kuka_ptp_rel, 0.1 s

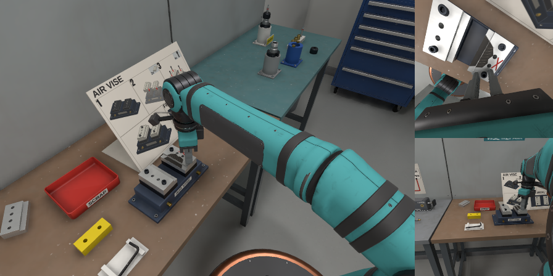R joints 33 -20 117 0 83 120, 393 -212 967, 0 0 -100, 47 -88 0, 20. Camera 165 256 1525, 25 -69 -68, -94 -34 0

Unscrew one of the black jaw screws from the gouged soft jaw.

PTP_REL {A1 0.00, A2 -0.07, A3 0.04, A4 0.00, A5 -0.11, A6 -6.47}
GRIP(3.4)
